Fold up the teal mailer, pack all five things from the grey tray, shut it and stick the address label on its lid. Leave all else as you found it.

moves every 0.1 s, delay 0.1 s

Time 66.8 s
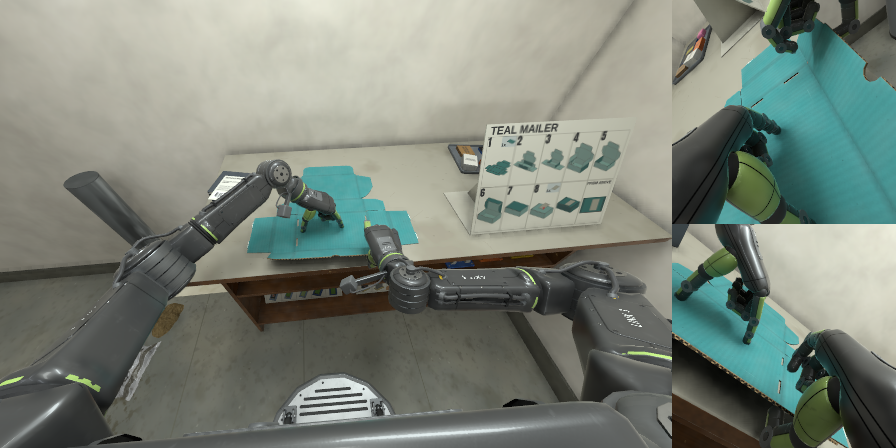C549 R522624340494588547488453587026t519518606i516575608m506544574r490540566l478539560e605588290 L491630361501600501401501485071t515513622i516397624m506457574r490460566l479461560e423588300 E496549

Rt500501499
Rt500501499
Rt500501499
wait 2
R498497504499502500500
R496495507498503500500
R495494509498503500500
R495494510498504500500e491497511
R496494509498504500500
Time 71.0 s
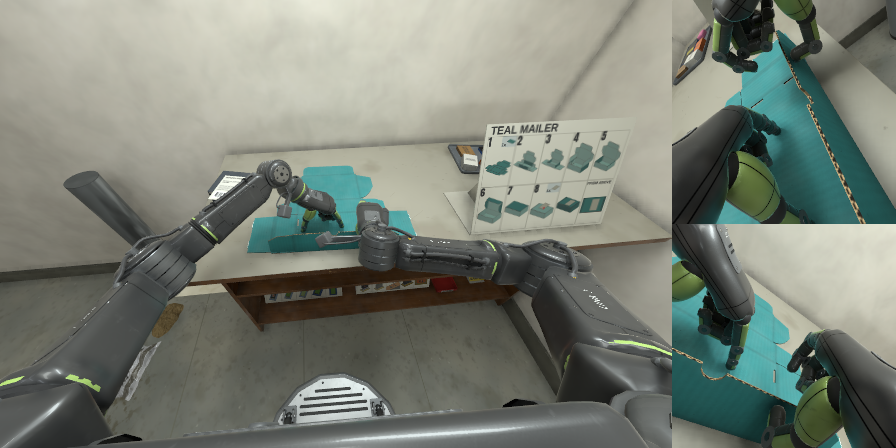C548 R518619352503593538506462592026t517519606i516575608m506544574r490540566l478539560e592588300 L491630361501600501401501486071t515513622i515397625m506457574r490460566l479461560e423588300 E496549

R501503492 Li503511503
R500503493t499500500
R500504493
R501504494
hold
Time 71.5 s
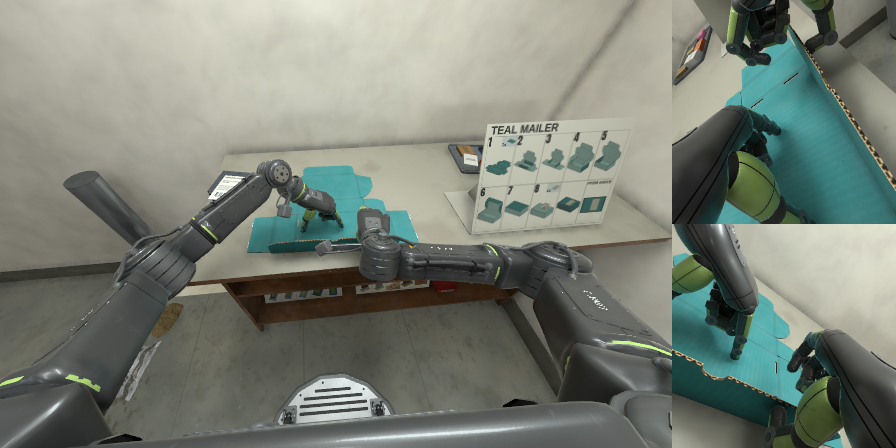C549 R519620347503593537507462592026t516519606i516575608m506544574r490540566l478539560e592588300 L491630361501600501401501485071t515513622i515398625m506457574r490460566l479461560e423588300 E496549

hold
hold
hold
hold
R499501502
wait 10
Rt501500500
hold
hold
hold
hold
hold
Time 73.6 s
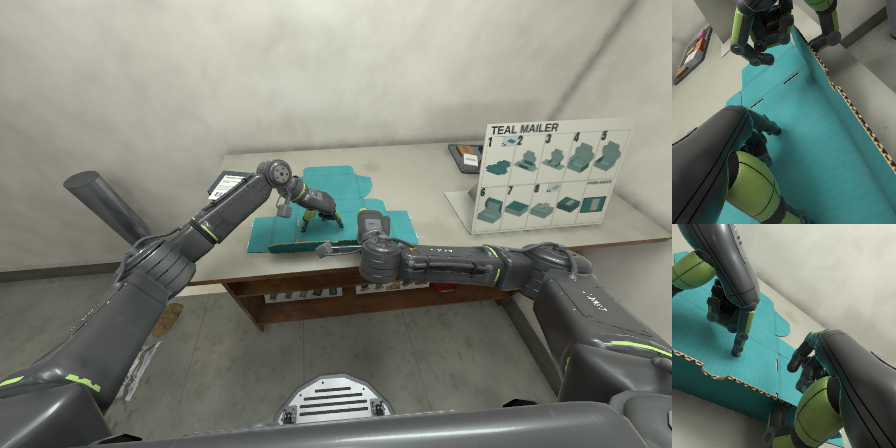C549 R519621347503593537507462592026t517518606i516575608m506544574r490540566l478539560e592589299 L491630362501600501401501485071t515513622i515398625m506457574r490460566l479461560e423588300 E496549

R500499505499501500500
R501499510
R500499513498501501500
R500499514
R499500515498501500500t499501500
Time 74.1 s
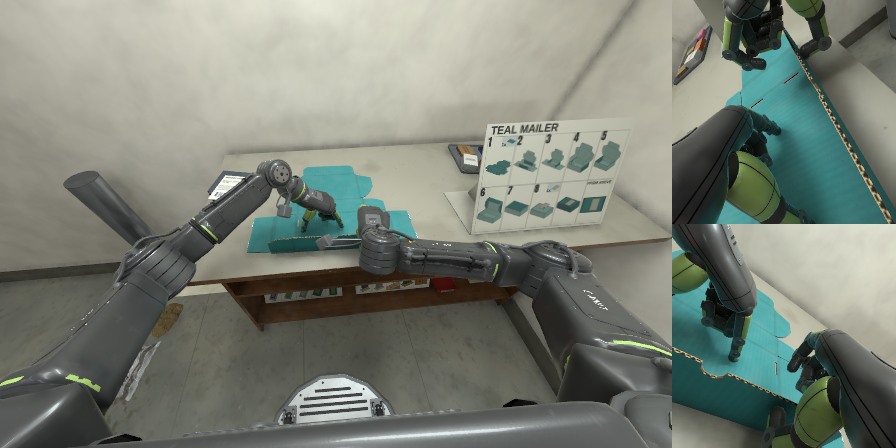C548 R519620350503594535508465593026t517518607i516575608m506544574r490540566l478539560e592588300 L491630362501600501401501485071t515513622i515398625m506457574r490460566l479461560e423588300 E496549

R499501515498501500500
R500502514498501500500t499501499
R500504512498501500500
R500505512e497497503
R500506512498501500500t501502499
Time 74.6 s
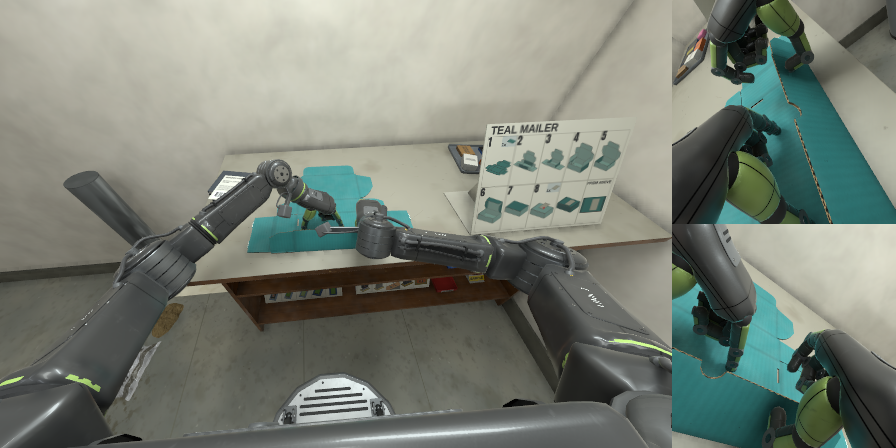C548 R518622356503595531509468594027t516518606i516575608m506544574r490540566l478539560e590588302 L491630362501600501401501485071t515513622i515398625m506457574r490460566l479461560e423588300 E496549

R499506511 Li502511503
R499505509498501500500t502502499
R499505507498501500500
R500505507t503501500 Lt500495501
R500505506499500500500 Li503510502
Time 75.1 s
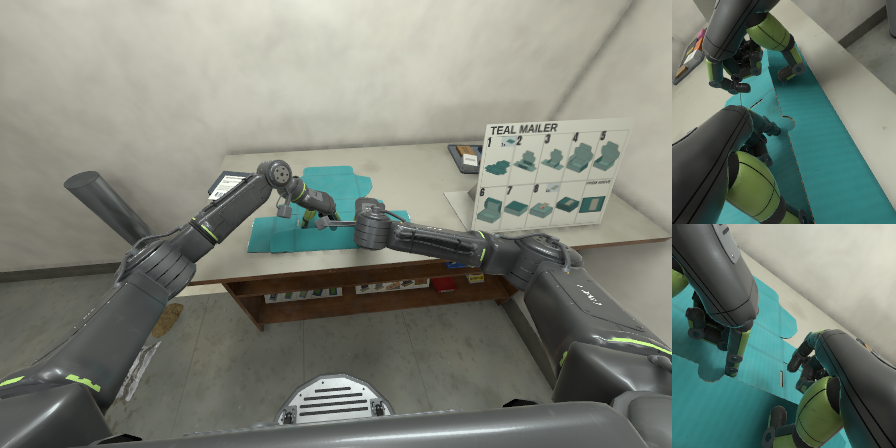C548 R518624360503596528510472595026t516518606i516575608m506544574r490540566l478539560e589587303 L491630362501600501401501485071t514513622i515398625m506457574r490460566l479461560e423588301 E496549

R500504506
Lt501495501i503509502
L497518498i503510503
Li504511503
Rt502502499 Li504512503
Lt502495501
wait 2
R500501502t503502500 Lt502495501
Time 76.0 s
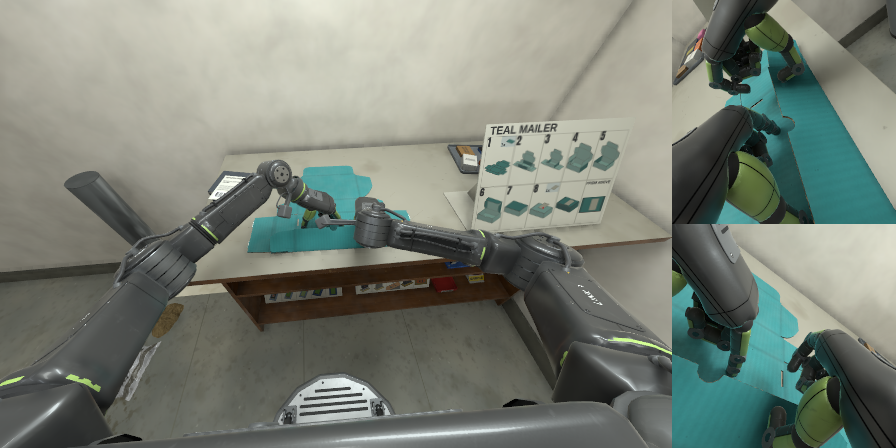C548 R518624360503596527510473596026t517518606i516575608m506544574r490540566l478539560e589587303 L491630362501600502401501485071t515513622i515397624m506457574r490460566l479461560e423588301 E496549

R500497498
R500495494
R500494489
R501496487t501501500
R502498486t500501500 L497517496t500495501
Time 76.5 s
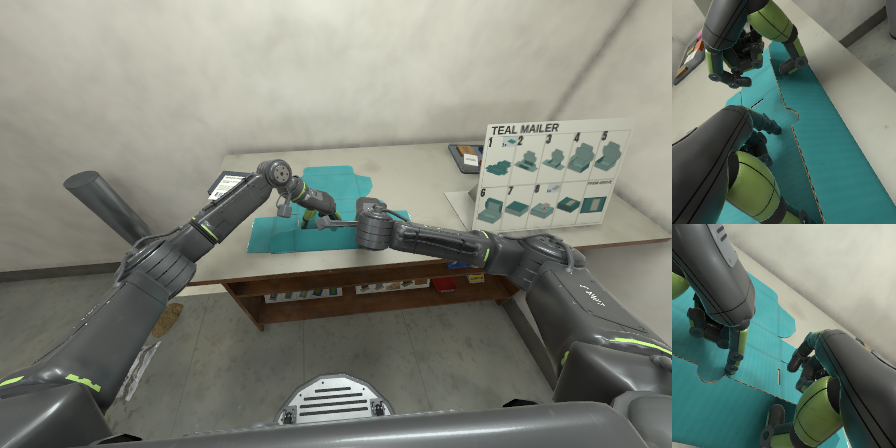C549 R519621357503596528510472596025t519519606i516575608m506544574r490540566l478539560e590587302 L491630362501600501401501486071t516513622i516397624m506457574r490460566l479461560e423588300 E496549

R501499486
R501499487t499500500e502499499 Lt500495501
R500500488t499500500
R500500491t498499501
R500501495 Lt499495501i502511503
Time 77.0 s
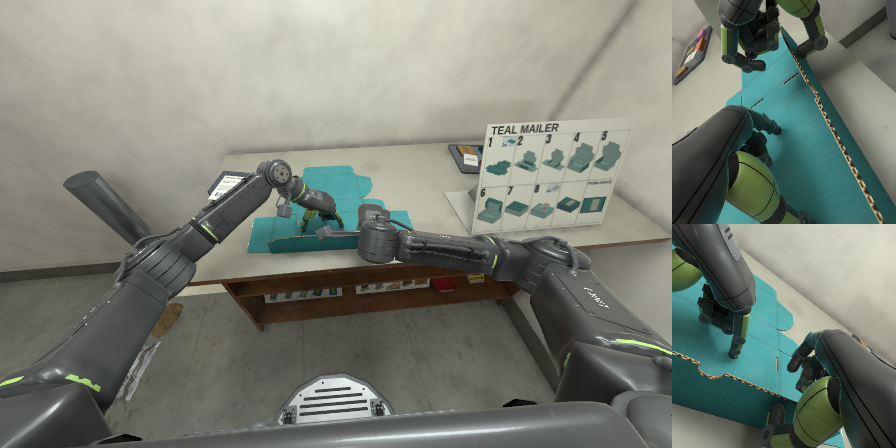C549 R519621349503596528510472595025t519520606i516575608m506544574r490540566l478539560e591587301 L491630362501600501401501486071t516513622i516397625m506457574r490460566l479461560e423588300 E496549

Rt498499500
R500500500
hold
L497517497
hold
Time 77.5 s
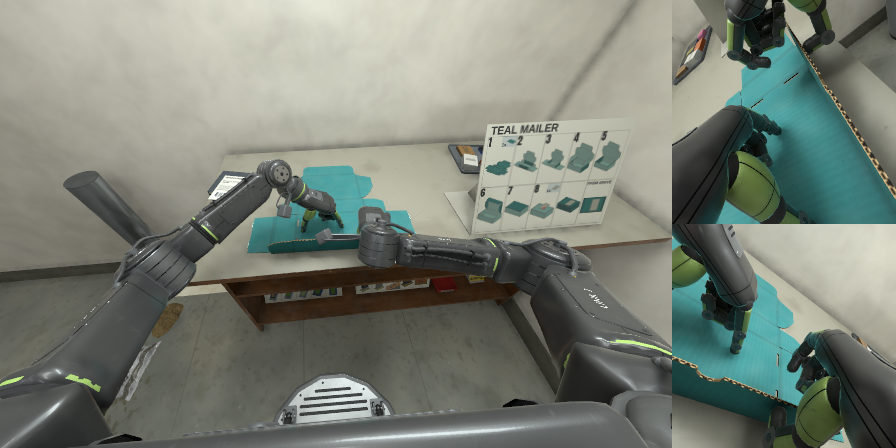C549 R519621348503596528510472595026t516518606i516575608m506544574r490540566l478539560e591587301 L491630362501600501401501486071t515513622i516398625m506457574r490460566l479461560e423588300 E496549

Rt501500500
Li502511503
hold
Rt501500500
Li501510502
Lt498494501
Li501509502
Rt500501500
Li502510503
Li502511503
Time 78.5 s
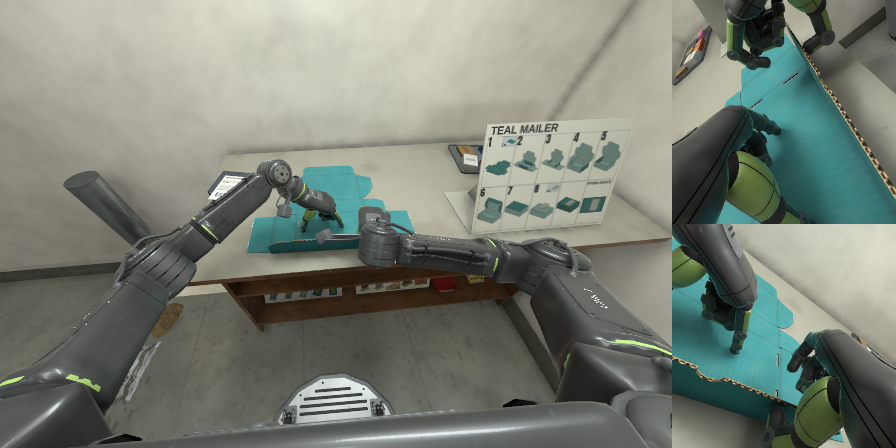C549 R519621348503596528510472595026t518518606i516575608m506544574r490540566l478539560e591587301 L491630362501600501401501486071t515513622i515397625m506457574r490460566l479461560e423588300 E496549

hold
hold
hold
Li502510502
hold
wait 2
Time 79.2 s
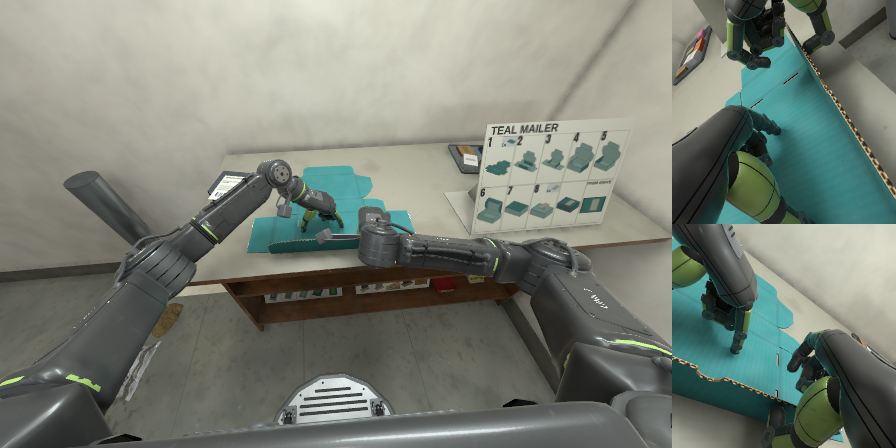C549 R519621348503596528510472595026t517518607i516575608m506544574r490540566l478539560e591587301 L491630362501600501401501486071t515513622i515397625m506457574r490460566l479461560e423588300 E496549

Rt499500500 Li502511503
hold
hold
hold
hold
hold
hold
Rt500500499
hold
hold
hold
hold
hold
Rt501500500
hold
hold
Rt501500500
hold
Rt501500500
Rt501500500
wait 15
Lt498494501
hold
hold
hold
hold
hold
hold
hold
hold
hold
hold
hold
hold
Lt498493502
hold
hold
Lt498493501
Lt498494501
Rt500500501
Lt498494501
Rt501500501 Lt498493501
Rt500501500
hold
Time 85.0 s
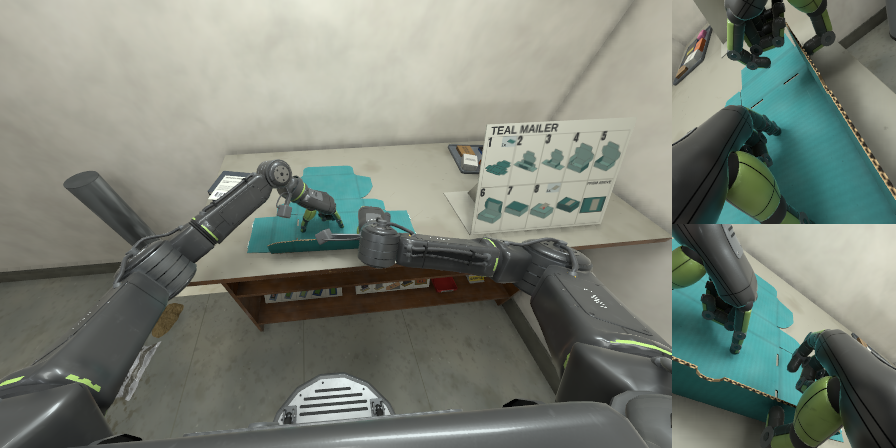C549 R519621348503596528510472595026t519518607i516575608m506544574r490540566l478539560e591587301 L491630362501600501401501486071t515513622i515398625m506457574r490460566l479461560e423588300 E496549

Lt498493502
Rt499500499
hold
hold
Lt498494501
Rt500501500
Lt498494501
Rt501501500
Rt500501500
hold
Rt499500500
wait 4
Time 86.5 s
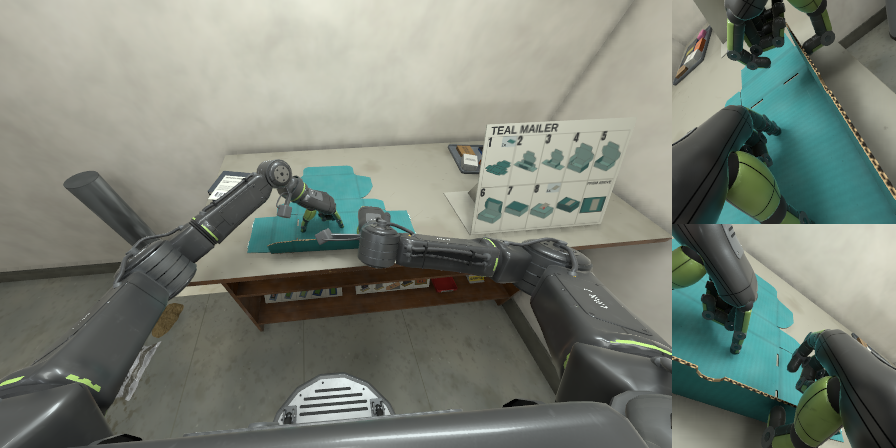C549 R519621348503596528510472595026t517518607i516575608m506544574r490540566l478539560e591587301 L491630362501600501401501486071t515513622i515398625m506457574r490460566l479461560e423588300 E496549

Rt499500500
hold
hold
Rt499500499
hold
hold
Rt501500500
hold
hold
Rt501500500
hold
Rt501500500
hold
Rt501500500
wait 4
Rt501500500
Li503511502
hold
hold
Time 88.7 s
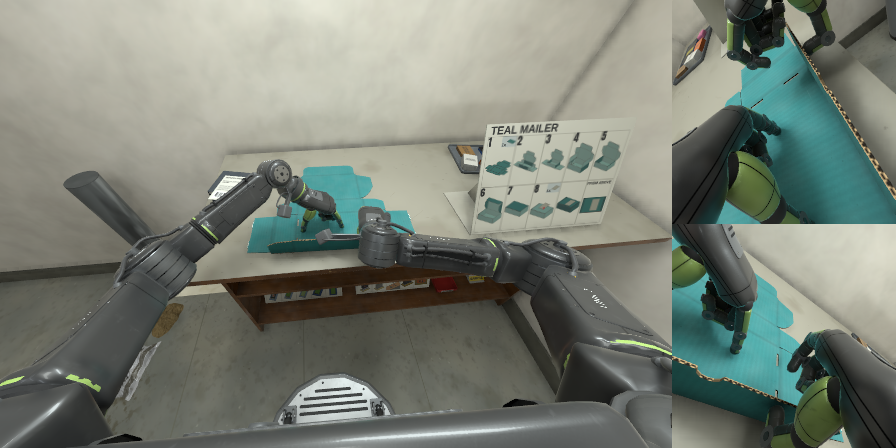C549 R519621348503596528510472595026t519518606i516575608m506544574r490540566l478539560e591587301 L491630362501600501401501486071t515513622i515398625m506457574r490460566l479461560e423588300 E496549

hold
Li502511503
hold
hold
Rt499500500
Lt498494501
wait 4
Rt501500500
hold
hold
hold
Rt500501500
hold
hold
hold
Li501511503
Rt499500500
hold
Rt499500500
Rt499500500
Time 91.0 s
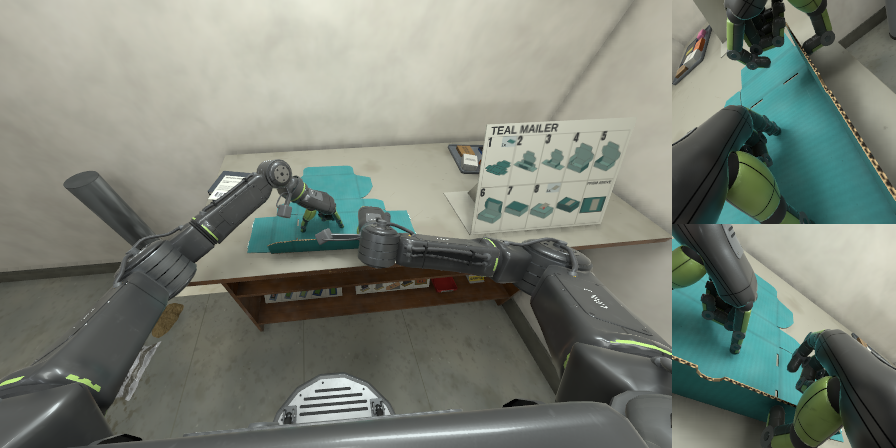C548 R519621348503596528510472595026t517519606i516575608m506544574r490540566l478539560e591587301 L491630361501600501401501486071t515513622i515398625m506457574r490460566l479461560e423588300 E496549

hold
Rt499500500 Li502510502
hold
Rt499500500
hold
Li502511503
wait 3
R504492498i500496500 L495509497t499488504i501513503
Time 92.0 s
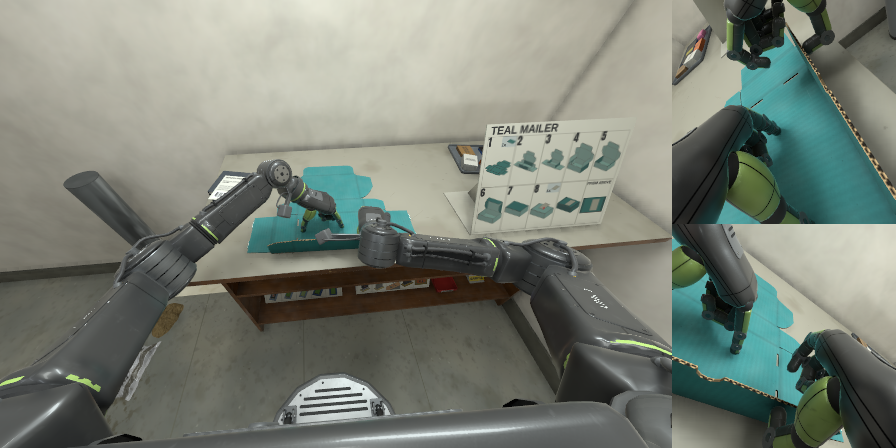C549 R519621348503596528510472595026t516518606i516575608m506544574r490540566l478539560e591587301 L491630361501600501401501486071t515513622i515398625m506457574r490460566l479461560e424588300 E496549

R508484496t500506499i501494498m500500499r500500499l501500499 L493499497t500481501i500517498
R513478495499502502500t501514497i502488496m500500497r500500497l501500497 L491487497t501481498i500515498
R515477495498503504500t502520494i503484492 L492477497t501489497i500511493
R516481499496506506500t502516495i502487495m500500497r500500497l501500497 L496475496500496499500t501493492i501509484
R516486504494508509500t499492503i498509505m500500502r500500502l500500502e513491495 L498482494500491499500t501490485
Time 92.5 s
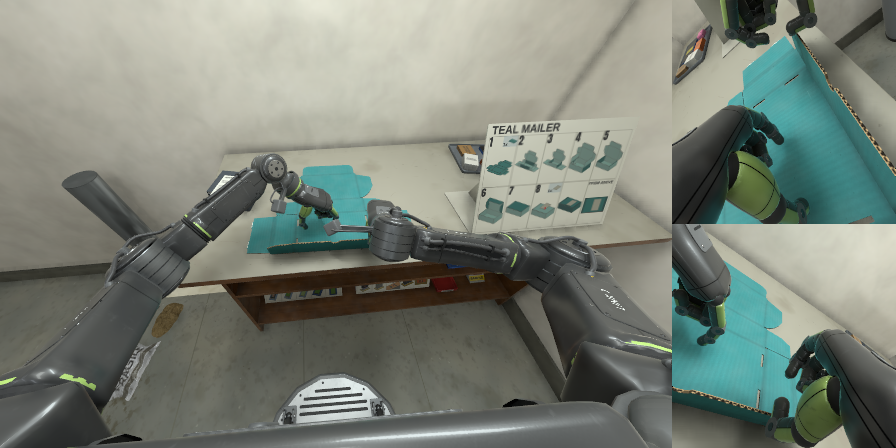C549 R524613345501597526514474596007t517531604i518562603m506544571r490540564l479539557e596584298 L488625360500600500401500486043t515494622i515414622m506457574r490460566l479461560e421586299 E496549

R516489507494509511500t499486505i498513507m500499503r500500502l500500502 L500488494500488500500t500493489i500503493
R515490507494509511500i498512505 L502490494500487500500t500497492i500501497
R514490506493509510500m500500502r500500501l500500501 L503491493500486499500t499497500i500504498
R514489506493509510500 L502491493500486499500t500488499i502512495m501500497r500500497l501499498
R514489507494509511500 L502491493500487499500t500499498i500499500m501500500r500501500l500499500
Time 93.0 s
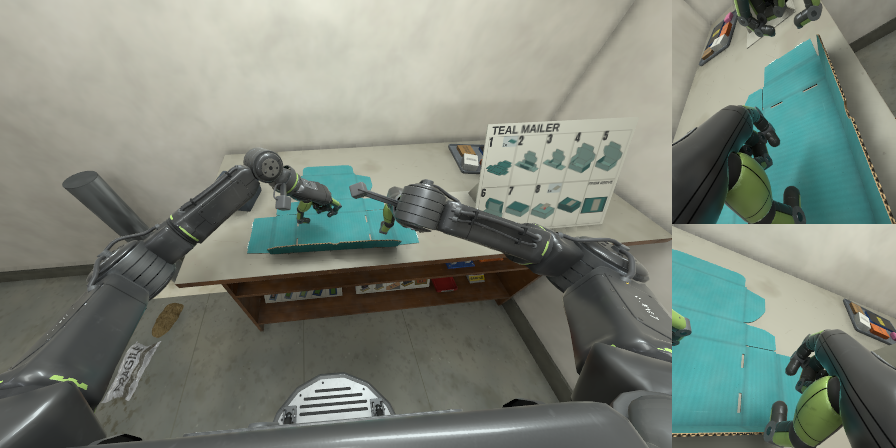C549 R532607348486598516532490594018t517523607i517571608m506543574r490540565l479539559e602581295 L489618357501600500406501465030t516485609i516423608m506457574r490460566l479461560e415586297 E496549

R514490506494509511500 L503491494500487499500m500500501r500500501
R514491506494509510500 L503491494500487499500l500500501
R514491506493509510500 L503492494500487500500
R511492507493509511500 L502494493501487500500t500501500
R508495508494509511500 L502495492501487499500
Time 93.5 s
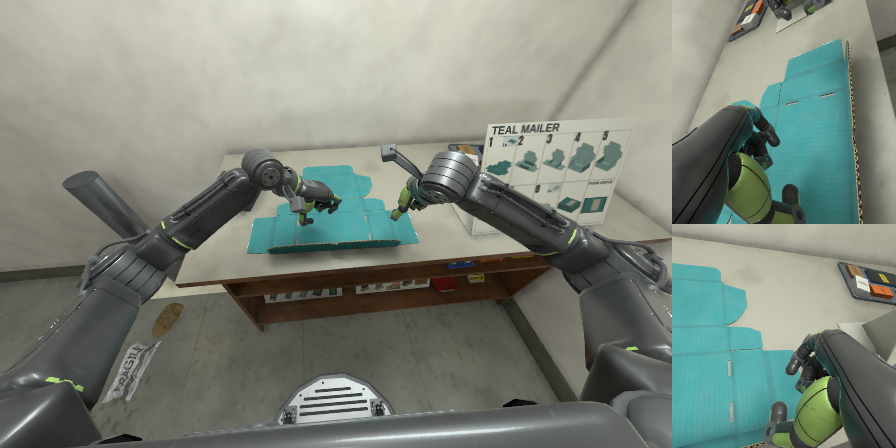C549 R539602352469595507548509587019t517523607i517571608m506543574r490540566l479539559e607579292 L490614354502600500418502443029t516483607i516422608m506457575r490460566l478461560e412586296 E496549

R504499510494509510500e501499500 L502498491501487499500
R501501510494509510500 L503500491501487500500e499502498
R500501511494509510500 L503501491501487500500
R499502511494509511500 L504500491501487499500
R499503510494509511500 L505502490501487499500
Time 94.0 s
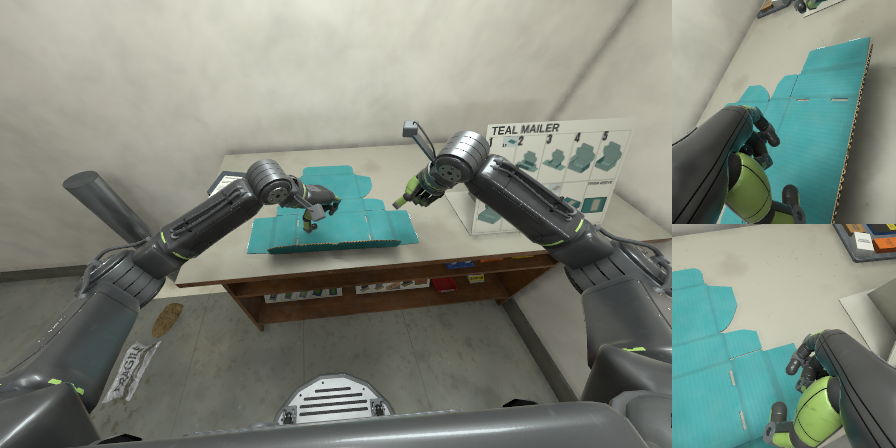C549 R541602358451587503558530576019t517523607i517571608m506543574r490540566l479539559e607579292 L492613350503600503435504424029t516484607i516422608m506457575r490460566l478461560e411588294 E496549

R499503510494509511500 L505501491501487500500
R499503510494508510500 L505501491500486500500
R500502510493509510500 L504501491501486500500
R500503510493509510500 L503501491501487500500
R499503510494509511500 L504501490501487500500
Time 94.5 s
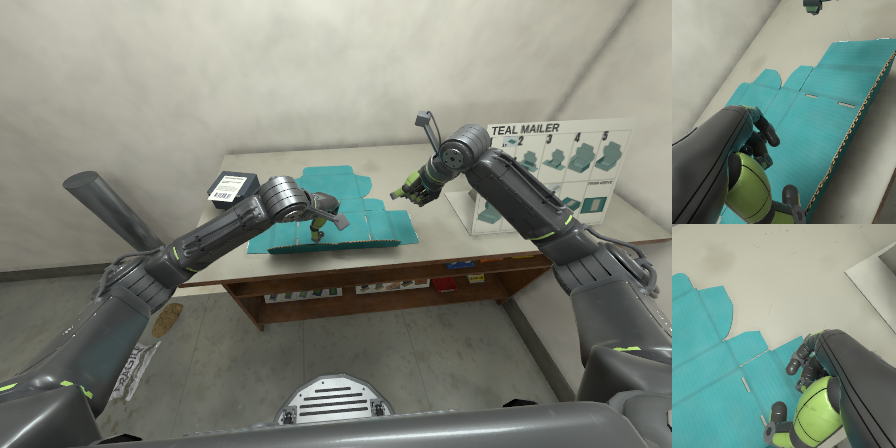C549 R540603364435576503561551560019t517523607i517571608m506543574r490540566l479539559e604582293 L494614346503600505456506410029t516484607i516422608m506457575r490460566l478461560e415592293 E496549

R499503510494509511500 L504501490501487500500
R499502510494509510500 L503501491501487499500
R499502510494509510500 L504501491501487499500
R499502510494509510500 L504501491501487500500
R499502510494509511500 L504501492501487500500
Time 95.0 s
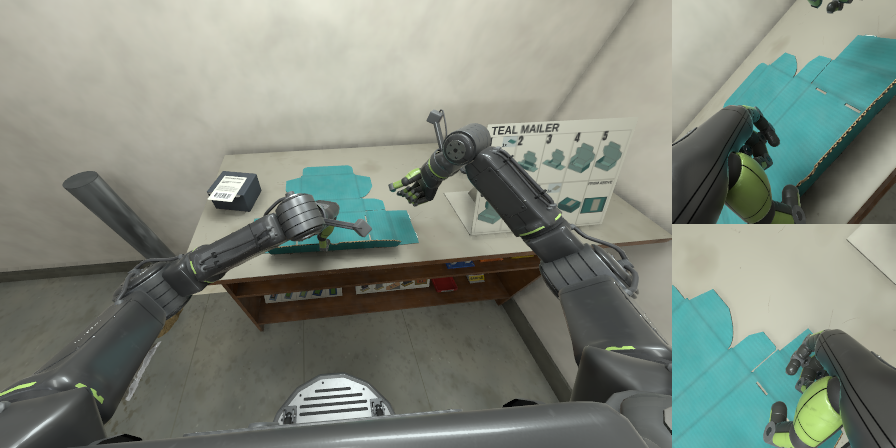C549 R540605370422562507558569543019t517523607i517571608m506543574r490540566l479539559e601584294 L497615341502600508480508402029t516484607i516422608m506457575r490460566l478461560e421596293 E496549

R499502509494509510500 L504501493501488500500
R499502506495507508500 L503501494501490500500
R498501504497505506500 L502500495500493500500
Le503498503
L499499498500499500500
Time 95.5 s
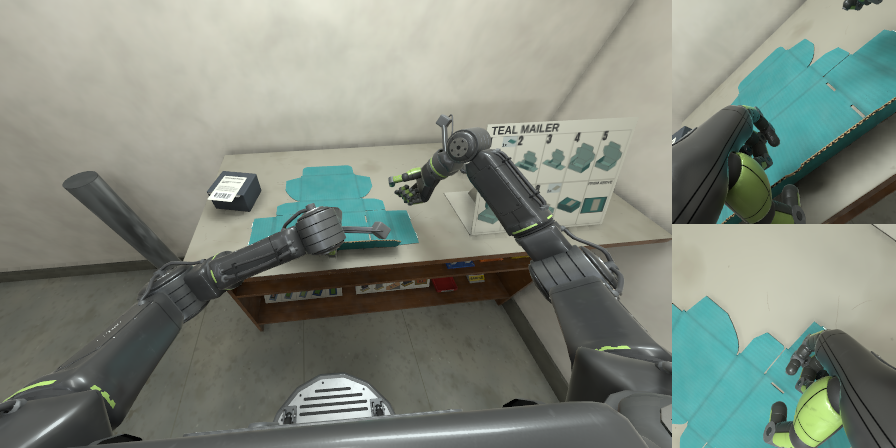C549 R539606375413549513550582528019t517523607i517571608m506543574r490540566l479539559e598587295 L499616338501600509500509400029t516484607i516422608m506457575r490460566l478461560e428599294 E496549

L498499499
hold
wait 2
R499498498
R499498497
hold
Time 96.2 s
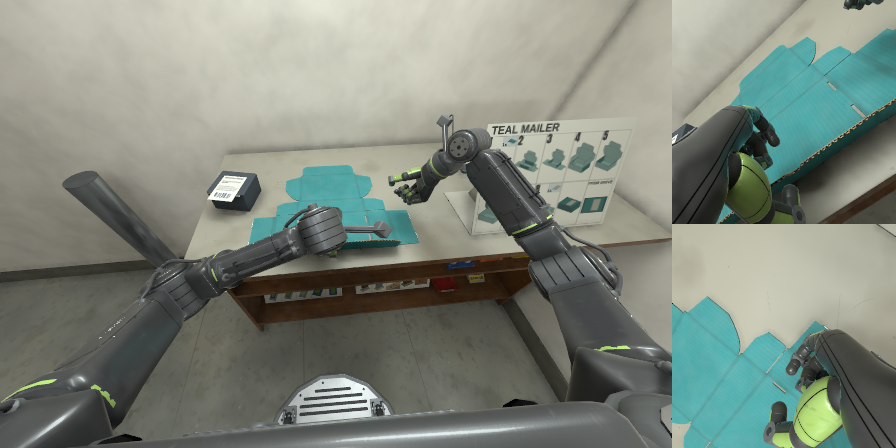C549 R539606375413548513550582528019t517523607i517571608m506543574r490540566l479539559e598587295 L499616338501600509501509400029t516484607i516422608m506457575r490460566l478461560e428598294 E496549

hold
R499498499
hold
Lt500501501i500499501
Lt501503506i500495508m500500507r500501503
Lt502511514i501485516m499491529r500502518l501503510
Lt500520515i503477514m498464546r498481546l500495533
Lt497522509i504483507m498440539r497450551l496466547
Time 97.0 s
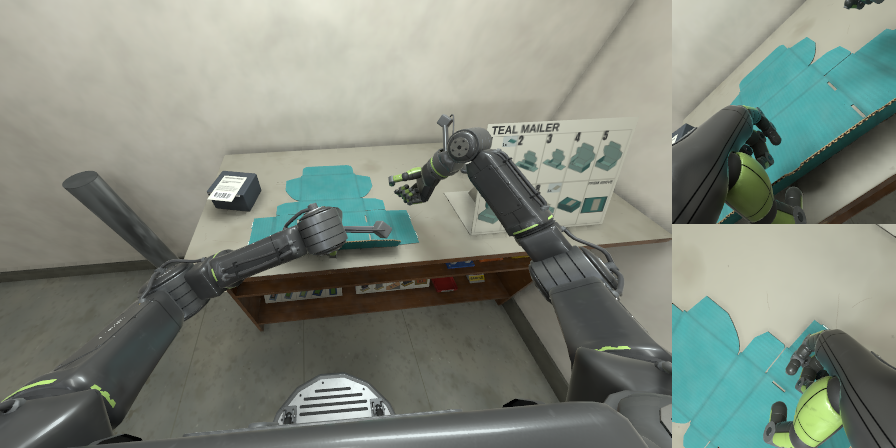C549 R539605375413548513550582528019t517523607i517571608m506543574r490540566l479539559e598587295 L499616338501600509501509400037t517488614i516415618m506456586r490462572l479462562e428598294 E496549

Lt500516503i504493502m499448519r498439533l491437532
Lt500507500i503496500m500474502r500457509l492446509
Lt500503500m500491500r500478499l498471495
Lr500489498l501491496
Lr500494499l501496498
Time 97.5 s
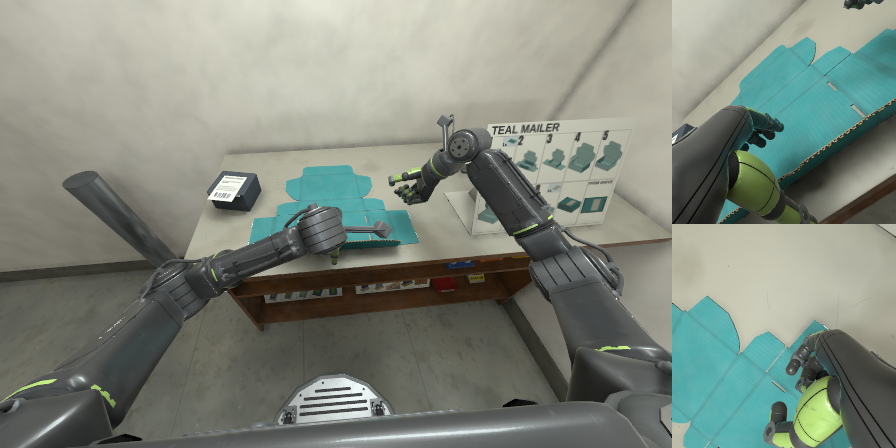C549 R539605375413548513550582528019t517523607i517571608m506543574r490540566l479539559e598587295 L499616338501600509501509400096t516511623i521395624m504396625r488399623l471402605e428598294 E496549

Ri500501501 Ll500496498
Rt501496506i499506508m499500508r500499503l500500501
Rt501485515i500518516m498508528r499499520l502496509 Lt500501500
Rt501474516i502528514m498535545r497521547l500505534
Rt498471509i504523507m498557539r497555551l495535547
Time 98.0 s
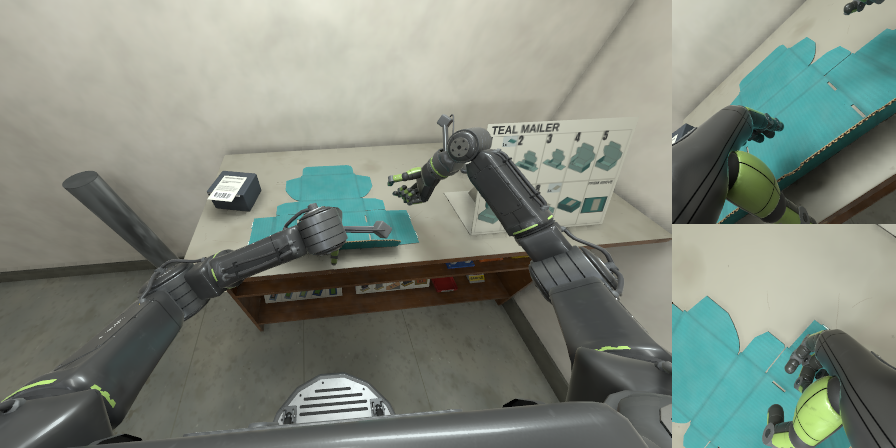C549 R539605375413548513550582528029t518518614i516580618m506544586r490538572l479538562e598587295 L499616338501600509501509400096t515512623i521394624m504394626r488393622l472396602e428598294 E496549

Rt498480502i504511501m500545521r498561533l490563532
Rt498491499i503506499m501527503r500545508l492555509
Rt499497499m500513500r501517498l498529495
Rr500508498l501509496
Rl501506497
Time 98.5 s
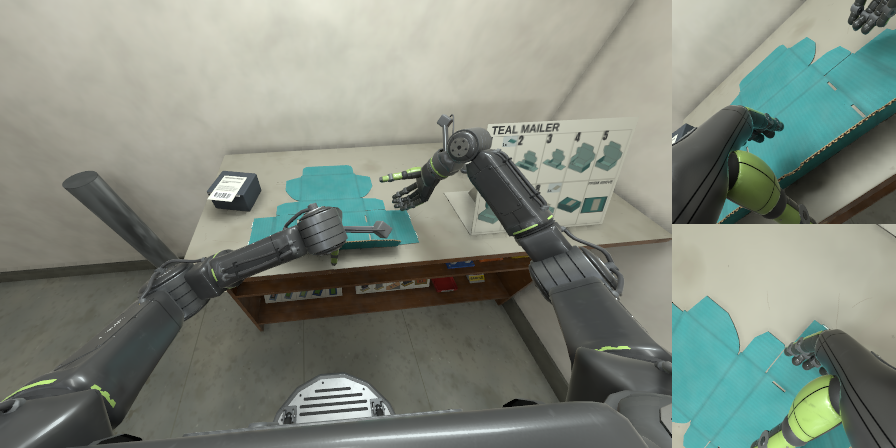C549 R539605375413548513550582528096t516489623i521606624m504602625r488603623l471599605e598587295 L499616338501600509501509400096t515512623i521394624m504394626r488393622l472396602e428598294 E496549

hold
L499499498
L500499496 B502500500
L500499493 B506500500
L500499491 B509500500
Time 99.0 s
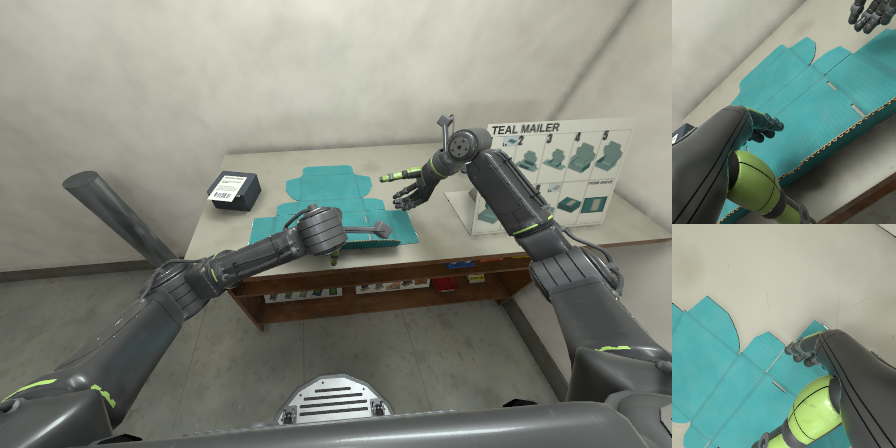C549 R539605375413548513550582528096t515488623i521606624m504606626r487607622l472604602e598587295 L499616338501600509501509400096t515512623i521394624m504394626r488393622l472396602e428598295 E496549

L500500490 B511500500
L500500487 B512500500
L500499484 B514500500
L500498483 B515500500
L500499484 B514500500
